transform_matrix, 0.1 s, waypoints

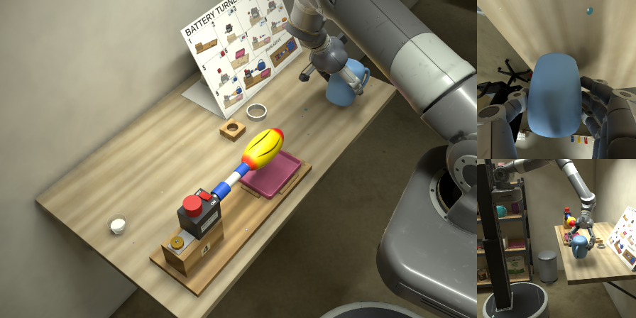R 465 -514 111, -33 -43 -84, 86 -51 -7, 88, tips 0 -59 176, 30 49 178, 0 52 178, -30 45 178. Base. Camera 139 567 1056, 35 -53 -77, -85 -52 -3
matrix: 0.397 0.857 -0.329 0.465 0.745 -0.510 -0.431 -0.514 -0.537 -0.074 -0.840 0.111; gripper: 0.088; thumb: 0.000 -0.059 0.176; index: 0.030 0.049 0.178; middle: 0.000 0.052 0.178; ring: -0.030 0.045 0.178
base: 0.000 0.000 0.000

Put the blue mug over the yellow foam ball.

matrix: 0.383 0.900 -0.205 0.478 0.886 -0.421 -0.193 -0.459 -0.261 -0.108 -0.959 0.121; gripper: 0.073; thumb: 0.000 -0.030 0.173; index: 0.030 0.032 0.176; middle: 0.000 0.036 0.176; ring: -0.030 0.031 0.176
base: 0.000 0.000 0.001
